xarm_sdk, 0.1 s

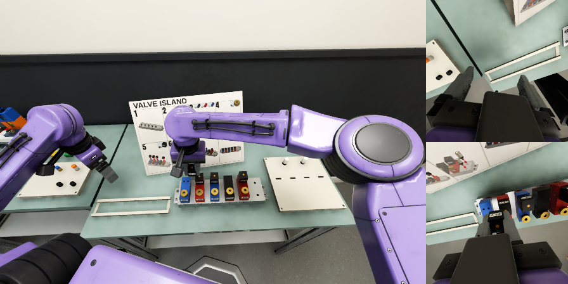R 389 157 139, 0 -1 -100, 26 -97 1, 27. L 311 437 148, 0 0 -100, -32 -95 0, 92. Base. Head 14 49. Camera 126 20 608, 64 16 -75, 25 -97 0
right.set_servo_cartesian([388.8, 157.1, 138.8, 179.4, 0.2, 14.9])
right.set_gripper_position(246)
left.set_servo_cartesian([311.4, 436.8, 147.8, -179.8, 0.0, -18.7])
left.set_gripper_position(830)
base.move(0.0, 0.0, 0.0)
head.move(14.3, 48.6)

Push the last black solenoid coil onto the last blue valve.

right.set_servo_cartesian([379.3, 182.7, 119.6, 179.7, 0.0, 14.8])
right.set_gripper_position(0)
left.set_servo_cartesian([311.3, 436.5, 147.8, -179.8, 0.0, -18.7])
